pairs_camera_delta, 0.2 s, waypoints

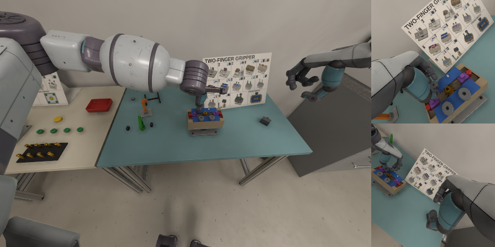R 382 -103 422, 1 63 78, -26 -75 61, 13, tips 24 34 133, 26 82 135, 9 54 93. L 69 -88 627, 1 63 78, -16 77 -62, 27, tips 21 -34 153, 34 -82 154, 9 -82 154. Base. Head 11 51. Camera 560, 0 -63 -77

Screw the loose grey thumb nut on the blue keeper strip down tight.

R: position x=+0 y=+0 z=+0 rotation rx=-0.4 ry=+0.1 rz=+0.1 grip=+1 thumb thumb_x=+0 thumb_y=+0 thumb_z=+0 index index_x=-1 index_y=+1 index_z=+0 middle middle_x=+0 middle_y=+0 middle_z=+0 | L: position x=+1 y=-1 z=+1 rotation rx=+0.4 ry=-16.4 rz=-17.8 grip=-1 thumb thumb_x=+0 thumb_y=+0 thumb_z=+0 index index_x=+0 index_y=+0 index_z=+0 middle middle_x=+0 middle_y=+0 middle_z=+0 | base forward=+0 left=-1 turn_left=+0.0
